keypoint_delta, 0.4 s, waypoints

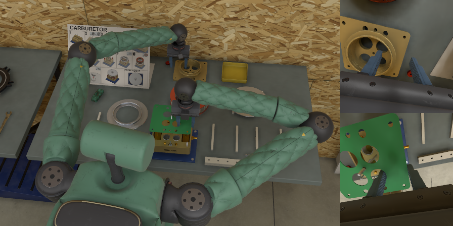R 34 1324 1075, 1 100 0, 99 -1 -11, 48. L 10 1446 1564, 0 100 0, -99 0 12, 62. Base. Camera 1512, -2 76 65, 100 2 0

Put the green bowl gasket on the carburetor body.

R501551499509499500489499502 L500500500 B500500500
